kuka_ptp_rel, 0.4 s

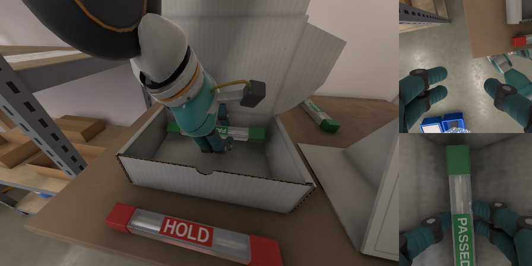R joints 120 22 -115 113 82 -86 -37, 393 -102 41, 33 -54 -78, -78 31 -55, 18, tips 0 -21 145, 12 14 146, -12 14 146. L joints 90 76 -46 132 -72 101 -45, 340 203 231, 0 0 -100, -57 -82 0, 39, tips 0 29 146, 12 -27 147, -12 -27 147. Torso joints 449. Base. Head -10 37. Camera 191 -16 204, 78 -14 -61, -18 -98 0

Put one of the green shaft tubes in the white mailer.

R: PTP_REL {A1 0.05, A2 -0.25, A3 -0.34, A4 -0.26, A5 -0.04, A6 0.35, A7 0.03}
R: GRIP(3.7)
L: PTP_REL {A1 0.08, A2 -0.01, A3 0.05, A4 -0.03, A5 0.05, A6 0.06, A7 0.02}
L: GRIP(39.7)
